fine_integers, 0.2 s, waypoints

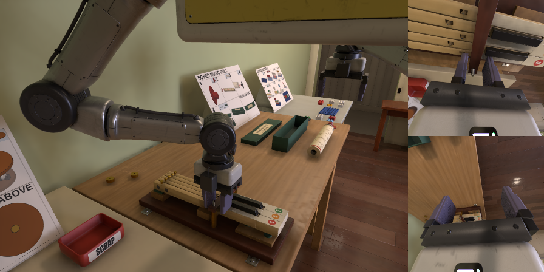R 517 22 270, 0 0 -100, 0 -100 0, 94. L 99 194 80, 0 0 -100, -1 -100 0, 32. Camera -351 -65 455, 78 51 -37, 54 -84 -1
51715,2208,27015,31398,-7,1,9400,9853,19446,7988,31366,-80,78,3190

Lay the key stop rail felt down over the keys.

51718,2354,27034,31411,-8,5,9400,9859,19798,7911,31444,-62,-15,2520
